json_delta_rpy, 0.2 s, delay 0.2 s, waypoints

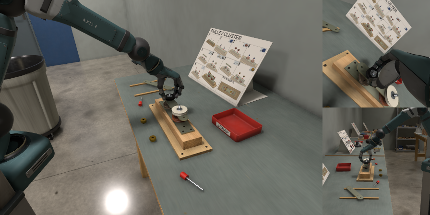R 410 -460 115, 0 0 -100, 59 -81 0, 33, tips 15 21 124, 22 69 126, 4 68 125. Base. Camera -323 -593 505, 84 20 -51, 19 -98 -7

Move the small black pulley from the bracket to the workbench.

{"arm": {"position": {"x": 0.2, "y": 0.8, "z": 11.3}, "rotation": {"roll": 0.0, "pitch": -0.4, "yaw": 0.3}, "grip": 0.19, "thumb": {"thumb_x": 1.9, "thumb_y": 14.3, "thumb_z": -2.9}, "index": {"index_x": -0.6, "index_y": -10.5, "index_z": -2.5}, "middle": {"middle_x": 0.4, "middle_y": -3.4, "middle_z": -1.1}}, "base": {"forward": 0.2, "left": 0.0, "turn_left": 0.1}}
